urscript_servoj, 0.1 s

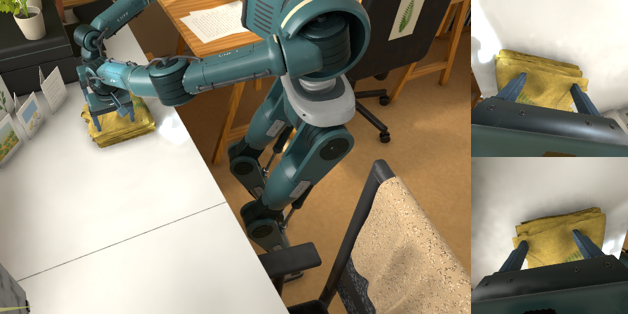R joints 66 24 -84 60 -102 73 111, 556 -166 67, -2 8 -100, -97 -24 -1, 88. L joints 74 -4 -106 47 91 -60 -22, 528 -61 65, 4 -15 -99, 97 25 0, 88. Torso joints 433. Base. Camera 350 887 931, -13 -65 -75, -98 18 1
servoj([1.1501, 0.4270, -1.4717, 1.0447, -1.7873, 1.2775, 1.9426]) # right
rq_move(50) # right
servoj([1.2878, -0.0778, -1.8512, 0.8286, 1.5927, -1.0530, -0.3888]) # left
rq_move(51) # left
set_torso([0.433])
set_base([0.000, 0.000, 0.0000])

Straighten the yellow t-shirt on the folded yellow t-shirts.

servoj([1.1485, 0.4304, -1.4724, 1.0492, -1.7875, 1.2775, 1.9449]) # right
servoj([1.2871, -0.0756, -1.8525, 0.8344, 1.5909, -1.0515, -0.3846]) # left
set_base([0.000, 0.000, 0.0002])
